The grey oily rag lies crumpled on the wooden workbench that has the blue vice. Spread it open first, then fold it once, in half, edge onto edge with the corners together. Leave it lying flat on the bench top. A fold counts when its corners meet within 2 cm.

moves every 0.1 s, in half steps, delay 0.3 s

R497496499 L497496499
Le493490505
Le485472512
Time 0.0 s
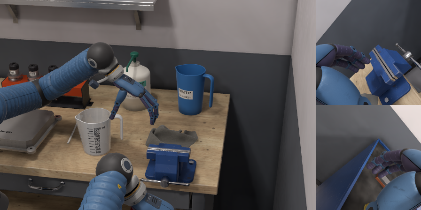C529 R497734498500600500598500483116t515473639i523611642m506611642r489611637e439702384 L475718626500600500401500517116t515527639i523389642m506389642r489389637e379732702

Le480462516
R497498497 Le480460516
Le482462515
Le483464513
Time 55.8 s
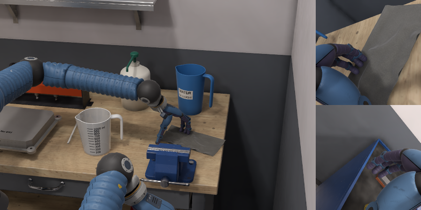C529 R498734498500600500598500483116t515473639i523611642m506611642r489611637e439702385 L508771682496600497417495444116t515521641i521381637m506384638r490394637e372712709

L486502492500500500500i501507501m500508502
L486502492500500500500i501506501m500507502
L488502492500500500500m500506502
L488502492500500500500
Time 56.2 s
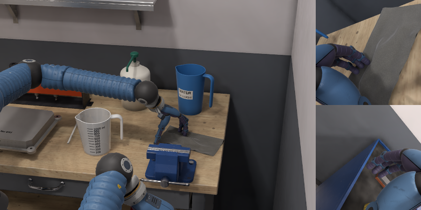C529 R497734498500600500598500483116t515473639i523611642m506611642r489611637e439702384 L506771681498600498417497444116t515522641i523393642m506389641r490394637e370715708

L486502490m499505501
L486500492
L488500492501500502500i500501500
L488502492i500499500
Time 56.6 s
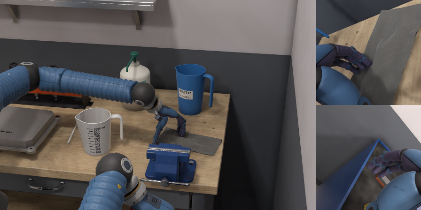C529 R497734498500600500598500483116t515473639i523611642m506611642r489611637e439702384 L505771680499600499417499444111t515522641i523397642m506394642r490394637e367718708

L486500492498500501500
L486500492
L489500493m500503500
L489502493i500499500
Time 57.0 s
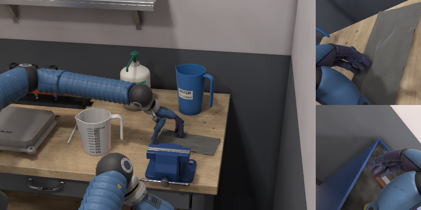C529 R497734498500600500598500483116t515473639i523611642m506611642r489611637e439702384 L503771679500600500417500444110t515522641i523397642m505395642r490394637e366719708

L488500492500500500500m501502501
L488500492
hold
hold
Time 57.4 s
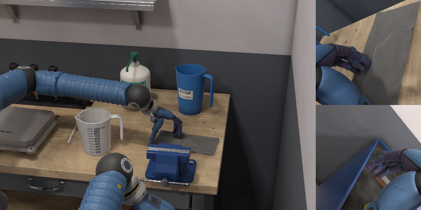C529 R497734498500600500598500483116t515473639i523611642m506611642r489611637e439702384 L501771678500600500417500444111t515522641i523396642m506396642r490394637e364721707

hold
L497468499
L497440499m500502500
L497424497m500499500
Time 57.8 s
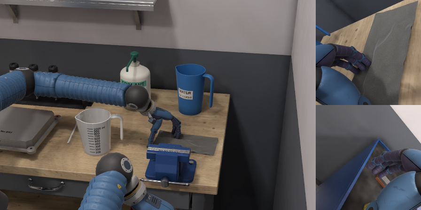C529 R497734498500600500598500483116t515473639i523611642m506611642r489611637e439702384 L500771677501600500417501444112t515522641i523395642m506395642r490394637e363722707

L497420493497500503500m500498499e517472506
L498416490493504511500
L498414488490506519500
L499412485488508524500
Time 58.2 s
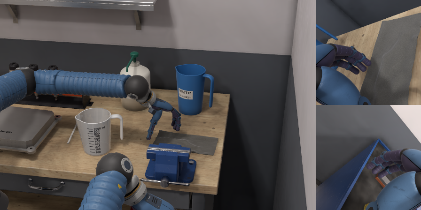C529 R497734498500600500598500483116t515473639i523611642m506611642r489611637e439702384 L500760677500600499417500444111t515522641i523395642m506397643r490394637e364722707

L499418485487508522500
L498444490490506514500
hold
hold
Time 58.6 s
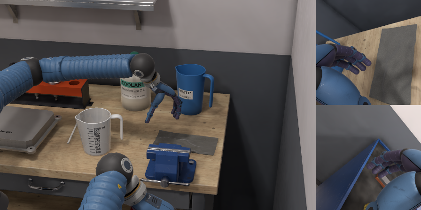C529 R497734498500600500598500483116t515473639i523611642m506611642r489611637e439702384 L499742674486599492416484449111t515522641i523395642m506396642r490394637e371712709

hold
L484474468501500497500t500501500i500499500m500499500r500499500
L470452438503500497500t500504499i500495500m500495500r500496500
L464442426504500494500t500505498i500494500m500494500r500494500
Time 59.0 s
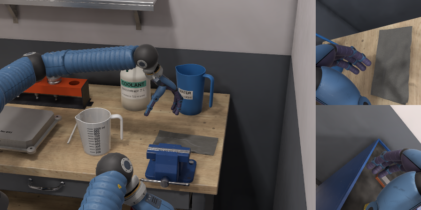C529 R497734498500600500599500483116t515473639i523611642m506611642r489611637e439702384 L499738673482598489415479451111t515522641i523395642m506395642r490394637e374707709

L464444426504500494500
L464444426502500495500e510470503
L466444427502500495500e515462501
L466446427503500497500
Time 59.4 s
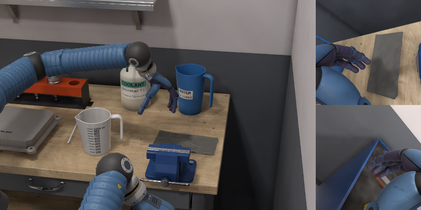C529 R497734498500600500598500483116t515473639i523611642m506611642r489611637e439702384 L494729661485599491415483451116t515526639i523390642m506390642r490389637e375707709

L466444427502500495500
L464448428502500495500
L466448434503500497500
L477464457
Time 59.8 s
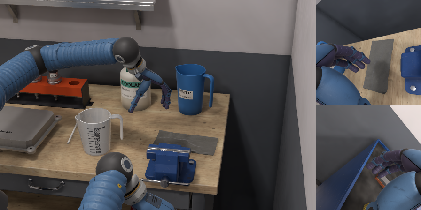C529 R497733498500600500599500483116t515473639i523611642m506611642r489611637e439701384 L487718646489599494414487450116t515527639i523389642m506390642r490388637e378700709

L490484485500500500500
hold
hold
hold
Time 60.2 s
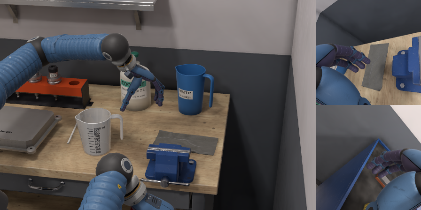C529 R497734498500600500599500483116t515473639i523611642m506611642r489611637e439701384 L482710635491600496414491450116t515527639i523389642m506390642r490388637e382692709

hold
hold
hold
hold
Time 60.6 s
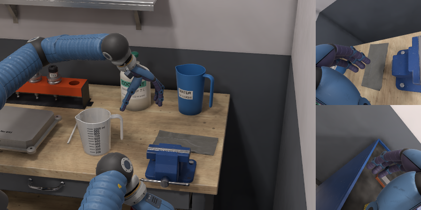C529 R497734498500600500598500483116t515473639i523611642m506611642r489611637e439701385 L482710635491600495414490450116t515527639i523389642m506390642r490388637e382692709

hold
hold
L497496497
hold
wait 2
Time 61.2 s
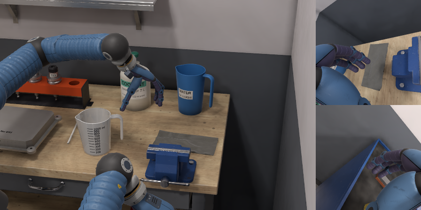C529 R497734498500600500598500483116t515473639i523611642m506611642r489611637e439701384 L482710635491600495414490450116t515527639i523389642m506390642r490388637e382692709

hold
hold
hold
hold
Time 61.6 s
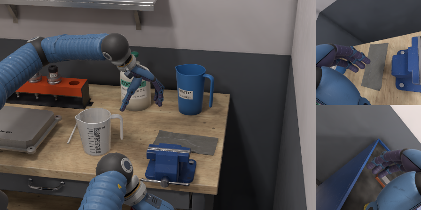C529 R497734498500600500598500483116t515473639i523611642m506611642r489611637e439701384 L482710635491600495414490450116t515527639i523389642m506390642r490388637e382692709

hold
hold
hold
hold
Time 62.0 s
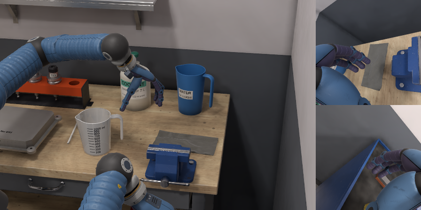C529 R497734498500600500598500483116t515473639i523611642m506611642r489611637e439701384 L482710635491600495414490450116t515527639i523389642m506390642r490388637e382692709

hold
hold
hold
hold
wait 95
done
